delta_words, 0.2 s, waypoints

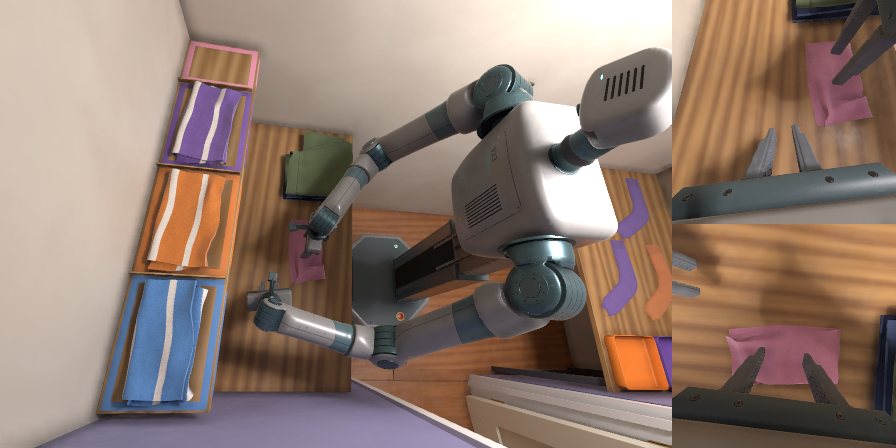R 88 1139 334, -13 99 -1, 9 3 100, 70. L -33 1119 182, -5 89 44, 99 0 12, 29. Base. Camera 1202, 16 92 35, 98 -17 0

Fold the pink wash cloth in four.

R right 1 down 1 near 2 tipaway 2 ccw 7 tipleft 1 open 1 L up 1 near 1 tipaway 0 B500500500
